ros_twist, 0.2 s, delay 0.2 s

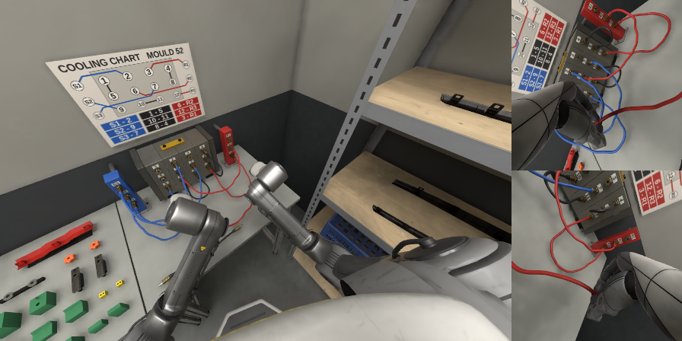R 585 -218 132, 21 -43 -88, 91 40 3, 0, tips 18 39 122, 19 61 124, 7 49 70, -11 45 62. L 492 132 160, 6 43 -90, -100 7 -3, 0, tips 18 -40 123, 19 -62 124, 7 -48 69, -11 -46 62. Base. Camera 131 -26 713, 65 -22 -73, -32 -95 0

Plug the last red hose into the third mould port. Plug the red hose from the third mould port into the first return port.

right_twist: {linear: {x: 0.024, y: 0.014, z: 0.079}, angular: {x: 0.01, y: 0.00, z: 0.14}}
right_gripper: {position: 0.000}
right_thumb: {thumb_x: 0.000, thumb_y: 0.000, thumb_z: 0.000}
right_index: {index_x: 0.000, index_y: 0.000, index_z: 0.000}
right_middle: {middle_x: 0.000, middle_y: 0.000, middle_z: 0.000}
right_ring: {ring_x: 0.000, ring_y: 0.000, ring_z: 0.000}
left_twist: {linear: {x: 0.075, y: -0.053, z: 0.077}, angular: {x: 0.02, y: -0.04, z: -0.35}}
left_gripper: {position: 0.000}
left_thumb: {thumb_x: 0.000, thumb_y: 0.000, thumb_z: 0.000}
left_index: {index_x: 0.000, index_y: 0.000, index_z: 0.000}
left_middle: {middle_x: 0.000, middle_y: 0.000, middle_z: 0.000}
left_ring: {ring_x: 0.000, ring_y: 0.000, ring_z: 0.000}
cmd_vel: {linear: {x: 0.000, y: 0.000}, angular: {z: 0.00}}
